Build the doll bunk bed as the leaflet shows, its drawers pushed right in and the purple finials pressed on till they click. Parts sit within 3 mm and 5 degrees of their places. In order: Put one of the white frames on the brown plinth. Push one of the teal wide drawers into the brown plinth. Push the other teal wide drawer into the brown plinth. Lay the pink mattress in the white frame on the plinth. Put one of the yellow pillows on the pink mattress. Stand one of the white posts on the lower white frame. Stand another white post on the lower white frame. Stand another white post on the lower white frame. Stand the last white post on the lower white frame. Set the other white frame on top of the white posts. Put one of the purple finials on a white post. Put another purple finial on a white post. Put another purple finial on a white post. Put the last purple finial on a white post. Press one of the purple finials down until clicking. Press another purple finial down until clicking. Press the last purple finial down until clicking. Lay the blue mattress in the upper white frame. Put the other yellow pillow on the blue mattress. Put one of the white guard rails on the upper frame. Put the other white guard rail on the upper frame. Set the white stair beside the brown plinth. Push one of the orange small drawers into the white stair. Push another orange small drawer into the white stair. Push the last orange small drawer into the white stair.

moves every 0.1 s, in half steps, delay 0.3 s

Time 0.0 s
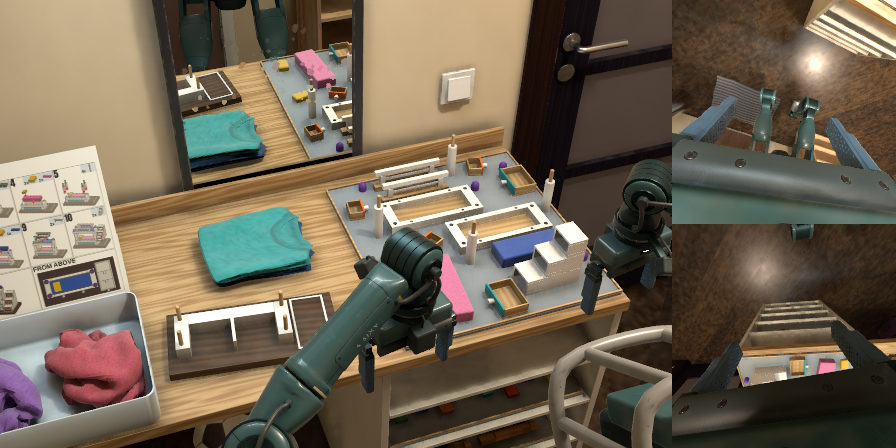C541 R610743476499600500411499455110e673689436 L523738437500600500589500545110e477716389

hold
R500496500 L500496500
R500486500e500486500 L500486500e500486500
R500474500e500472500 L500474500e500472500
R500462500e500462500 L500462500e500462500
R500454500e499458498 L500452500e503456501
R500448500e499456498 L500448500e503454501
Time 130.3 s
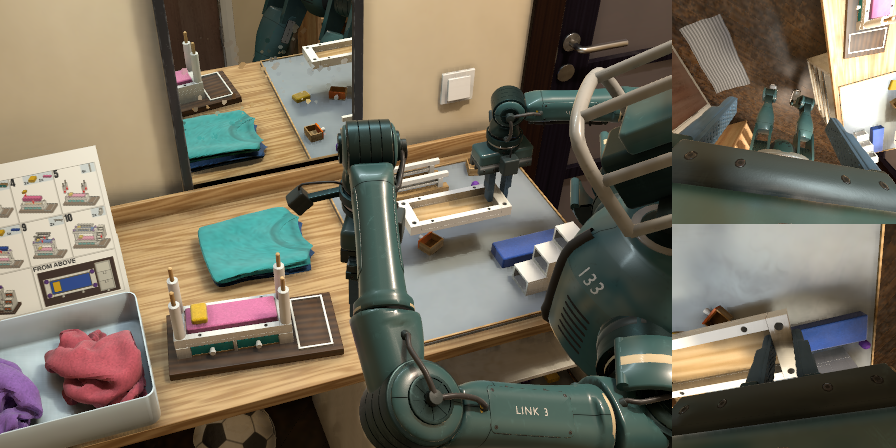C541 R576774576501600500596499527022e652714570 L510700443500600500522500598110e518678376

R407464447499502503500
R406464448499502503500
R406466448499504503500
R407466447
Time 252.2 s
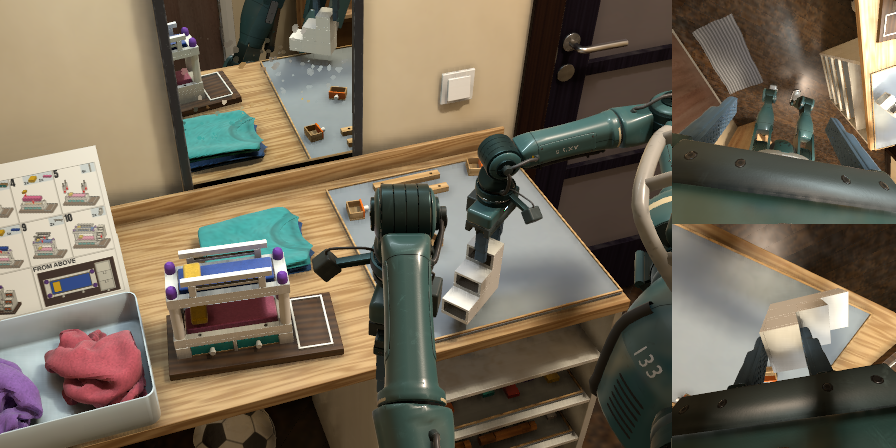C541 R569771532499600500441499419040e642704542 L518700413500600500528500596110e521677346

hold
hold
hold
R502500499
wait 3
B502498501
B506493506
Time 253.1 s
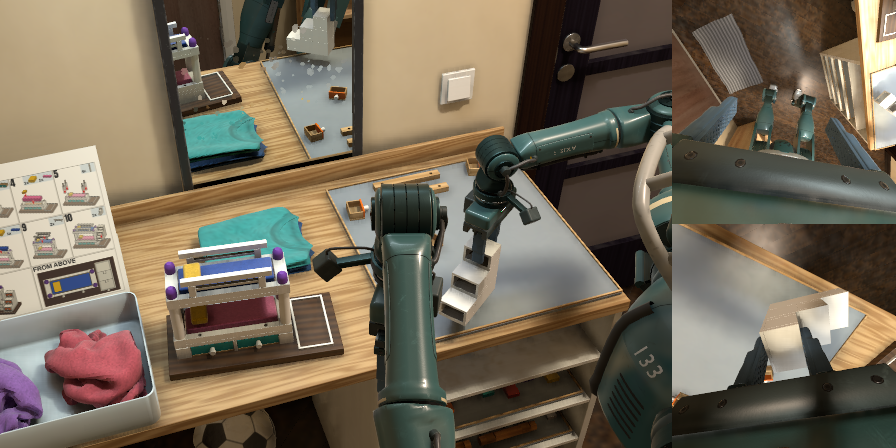C541 R569771532499600500442499419040e642704541 L518700413500600500528500596110e521677345

B511486512
B516479518
R499500503 B521474523
B524470527
B526467529
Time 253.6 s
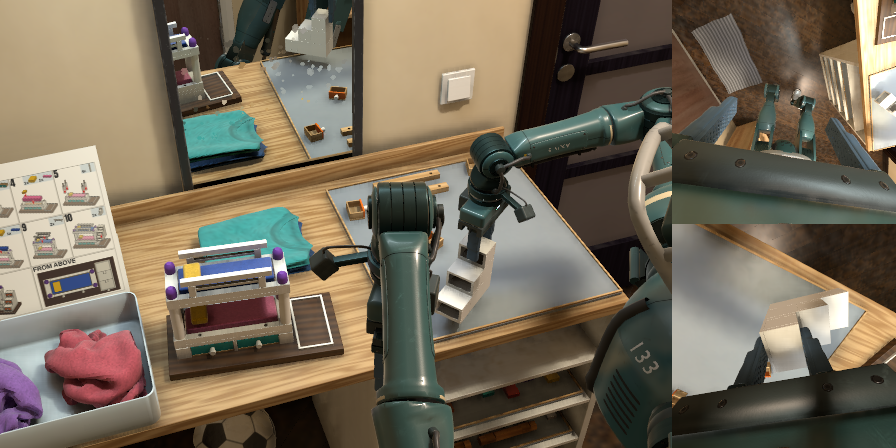C541 R564771536499600500443499418040e636704548 L516700415500600500526500597110e521677349

B526467529
B525469528
B522472525
B519476521
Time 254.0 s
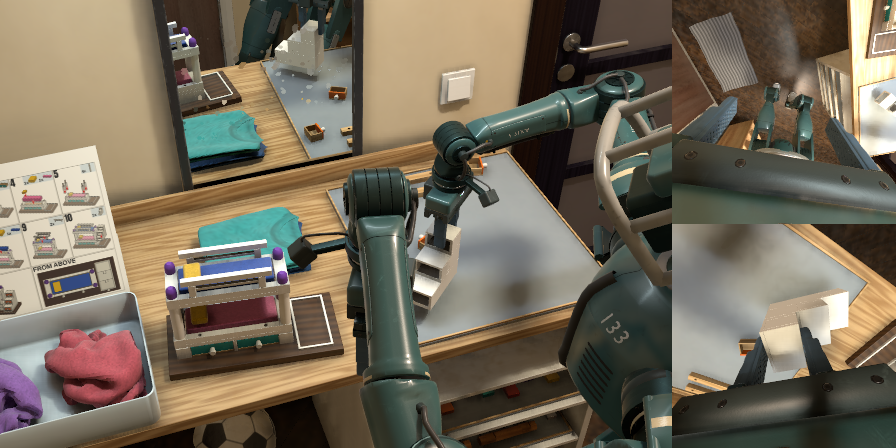C541 R547771546499600499450499413040e617704565 L509700422500600500518500598110e519677356

B514482516
B509489510
hold
hold
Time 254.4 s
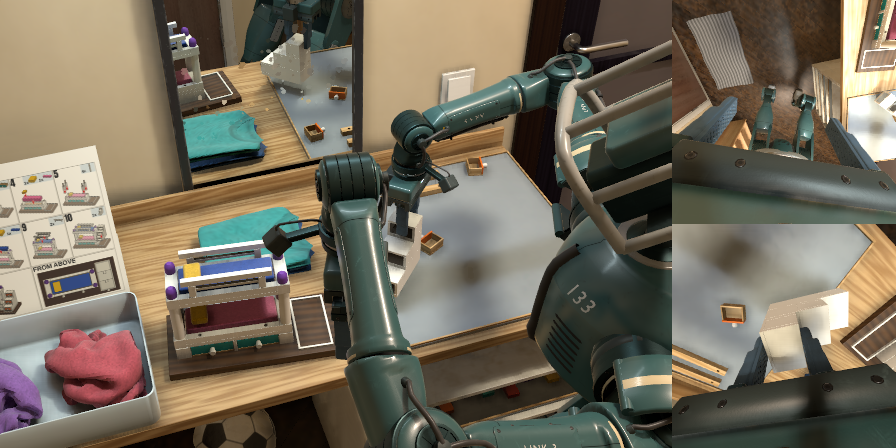C541 R532771554499600499457499410040e602704577 L502700428501600500511500599110e518677362

hold
hold
hold
R480496486500490500500
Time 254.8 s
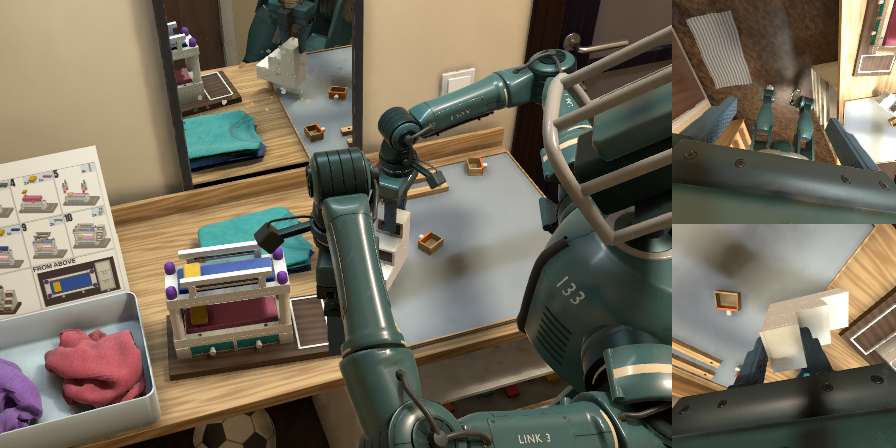C541 R529771555499600499458499409040e600704578 L501700428500600500510500599110e517677363

R458494471500480500500
R435494459500472500500
R422492452500468500500
R416490446500466500500
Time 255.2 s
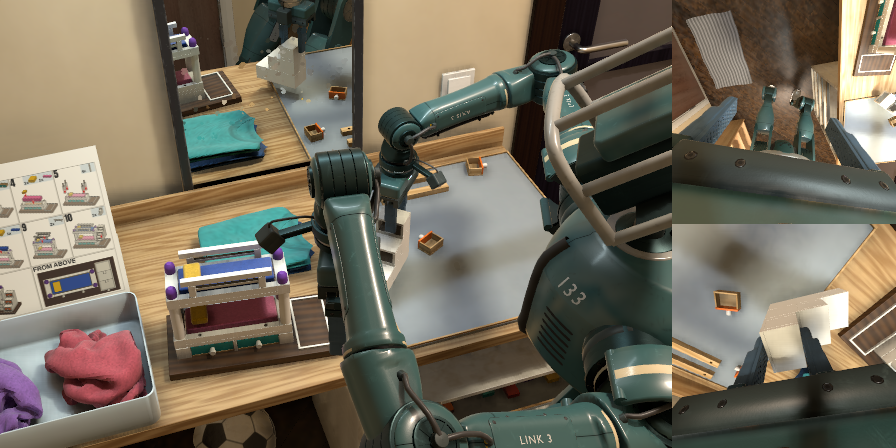C541 R527771553499600499462499407040e595705578 L502700429500600500510500599110e518677363

R417490444499464503500
R418492445499464503500
R420494449500464500500
R427502452500466500500e418500462
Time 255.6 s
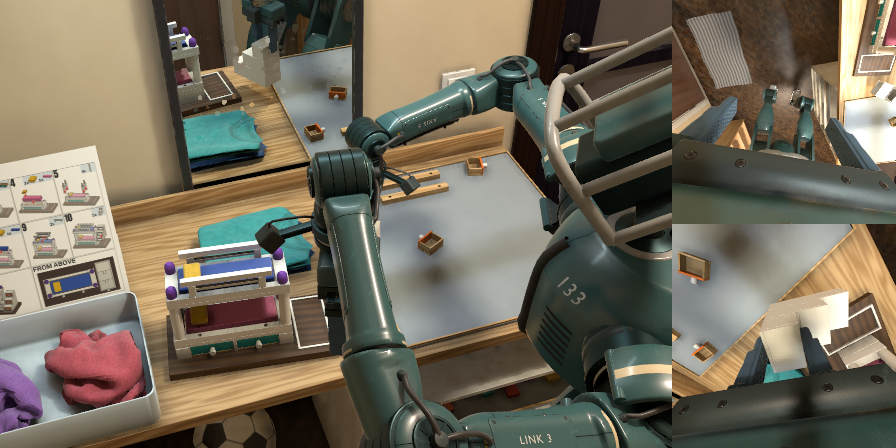C541 R510769543500600499485499401040e575706574 L501700429500600500510500599110e517677363

R438510460501472502500
R457518476499482503500
R473524490498492501500
R479524496500498500500
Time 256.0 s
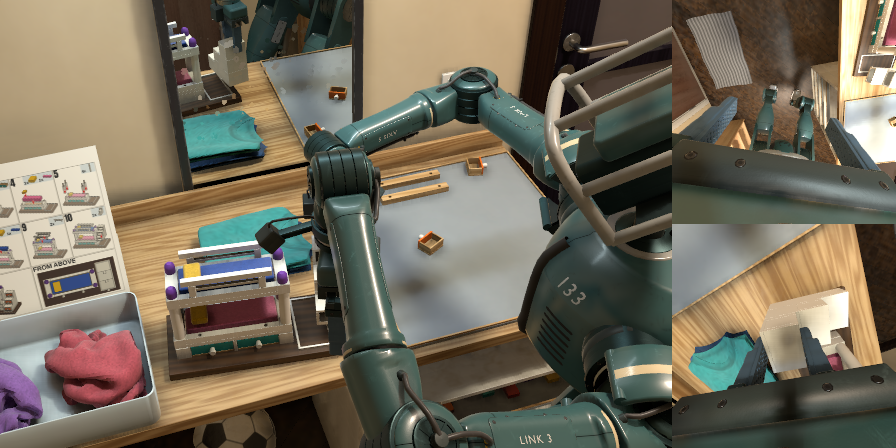C541 R493769532500600499511499401040e558707566 L501700429500600500510500600110e517677363

R482518497
R487508498
hold
hold
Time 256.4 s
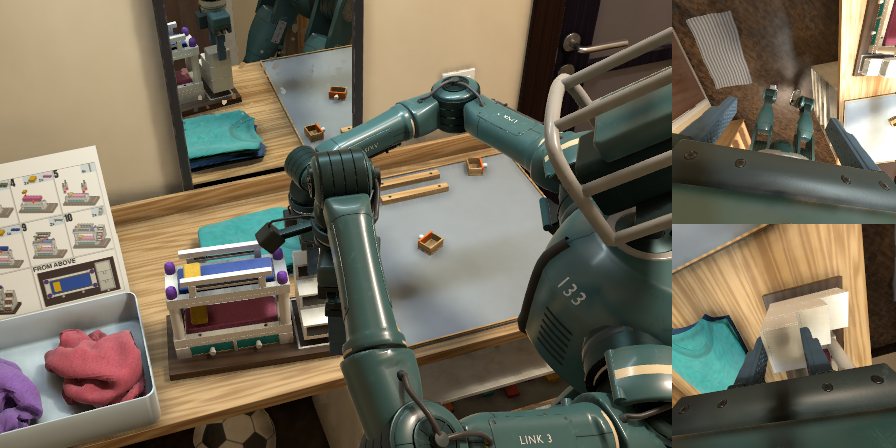C541 R487774530500600499517499401040e553709563 L501700429500600500510500599110e517677363

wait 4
R502498499
hold
hold
hold
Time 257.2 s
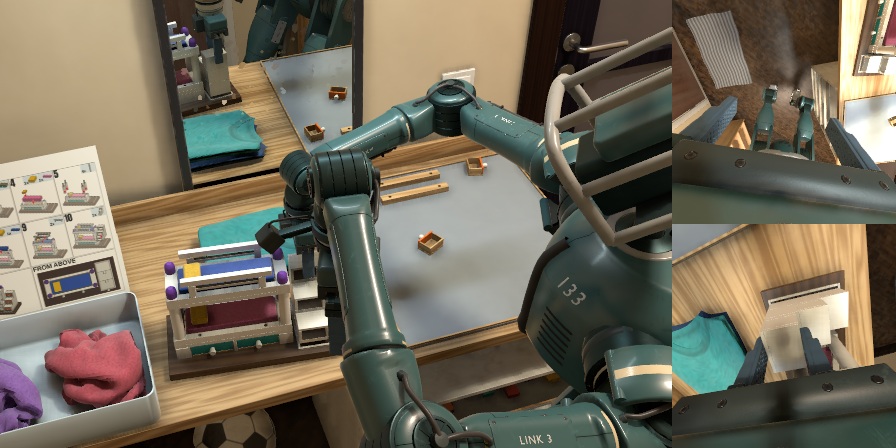C541 R486775530500600499517499401040e553709563 L501700429500600500510500599110e517677363

R503502501496498505500
R508504502493498511500
R511504503493500511500
R508502502493500508500
R504504502496500505500
